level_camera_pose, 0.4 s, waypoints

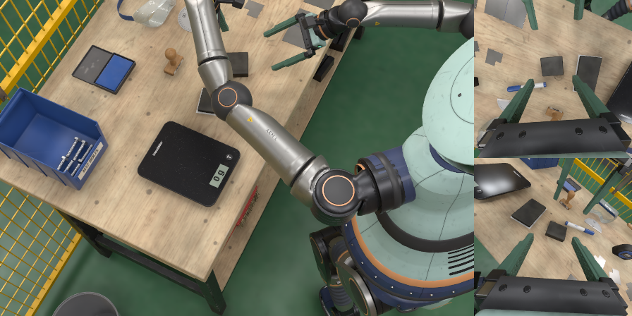R 19 1287 881, -82 58 -2, -20 -24 95, 80. L -104 1271 899, 21 98 -1, 0 -1 -100, 80. Camera 1391, -5 91 41, 100 6 0
R505822470418558498480476595080 L474818475521598499500499400080

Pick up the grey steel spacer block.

R488835475409541501500500600080 L474818475521598500500500400080
